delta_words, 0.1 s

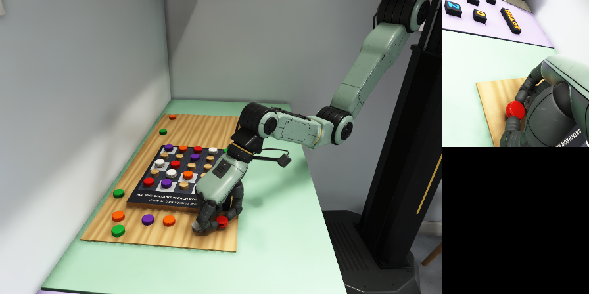R 4 507 541, 0 100 0, -79 0 -62, 13, tips 23 33 128, 24 78 130, 8 53 84, -13 49 75. Base. Camera 527, 0 48 88, 100 -1 0

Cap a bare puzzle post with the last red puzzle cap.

R up 7 tipaway 0 close 3t500502499i500498499m500500497r500501497
